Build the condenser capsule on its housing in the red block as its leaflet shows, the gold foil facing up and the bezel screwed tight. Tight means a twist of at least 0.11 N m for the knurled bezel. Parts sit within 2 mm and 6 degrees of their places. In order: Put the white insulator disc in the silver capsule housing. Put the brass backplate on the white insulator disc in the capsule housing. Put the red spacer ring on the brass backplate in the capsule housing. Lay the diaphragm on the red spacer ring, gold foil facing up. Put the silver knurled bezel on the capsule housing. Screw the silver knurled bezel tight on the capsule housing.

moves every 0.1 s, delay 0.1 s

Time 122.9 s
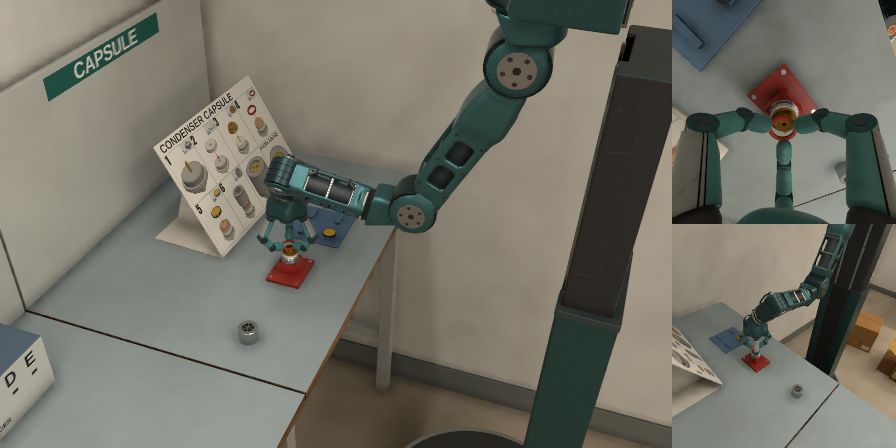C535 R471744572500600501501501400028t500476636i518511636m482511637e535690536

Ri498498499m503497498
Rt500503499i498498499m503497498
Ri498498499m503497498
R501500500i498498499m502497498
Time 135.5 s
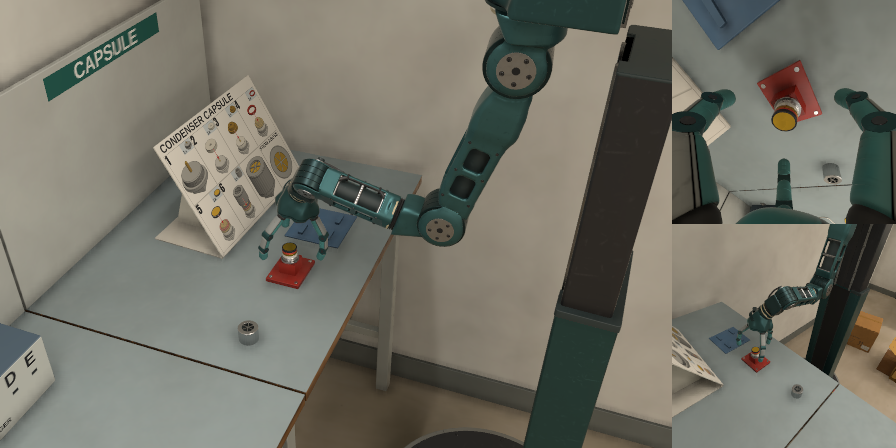C535 R472739572482598507520510402124t500430653i562536653m439535653e548696533

R483494457499494496500t500504500i491495500m510494500
R481501453499494496500t500506500i491495500m510494500
R482505453499495496500t500508500i491495500m510494500
R483508453499494496500t500508500i491495500m510494500
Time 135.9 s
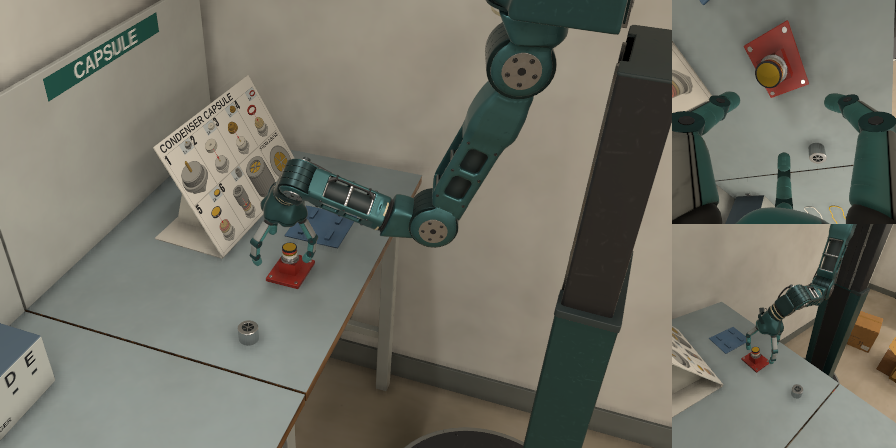C535 R466735556486599504527508404104t500436653i552530653m451528653e543694530

R484509454499494496500t500508500i490495500m510494500
R484510454499494496500t500508500i490494500m510494500
R485512457498494496500t500508500i490494500m510495500
R486514460498494496500t500509500i490494500m505497500
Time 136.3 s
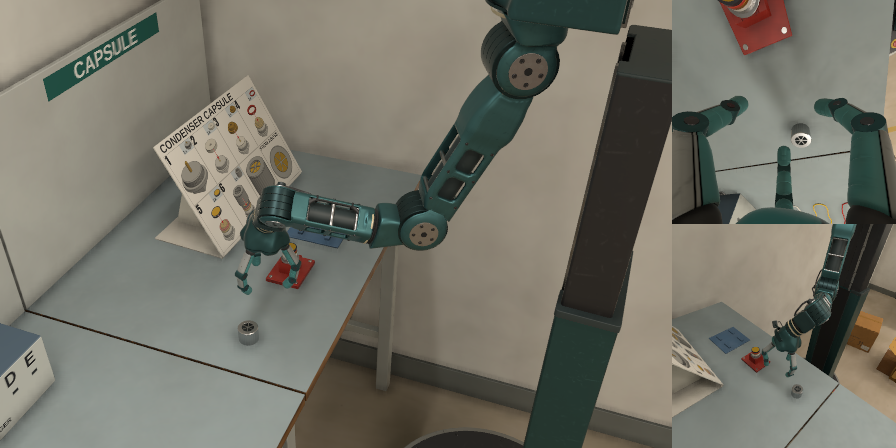C535 R459739537492600503536506407080t500446653i541524653m462522653e535691523

R488516467499495497500t500512500i495497500m504498500
R491517474499495497500t500512500i496498500
R494515483499495497500t500502499i496498499m504498499
R497511491499496498500t500504499i491495498m508496498
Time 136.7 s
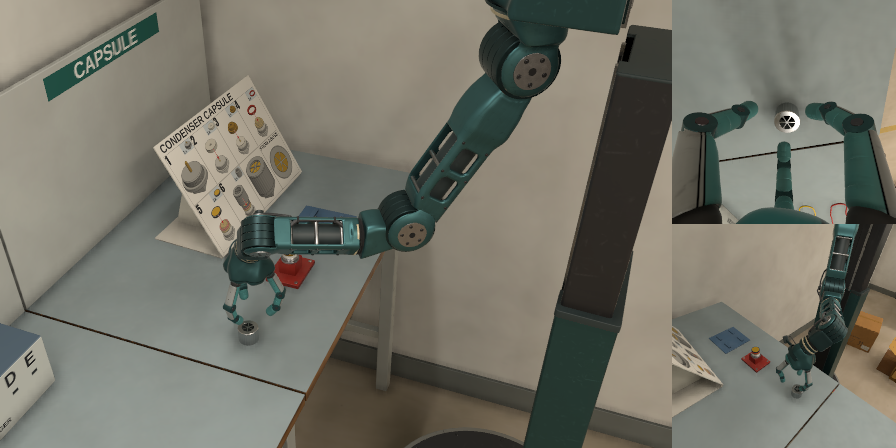C535 R454745522498600501543502410061t500459653i532519653m468518653e528687518

R499506498499498499500t500501500i499499500m501500500
Rt500506499i497498499m503498499
Rt500503500i504502500m496502501
R500500500i503502500
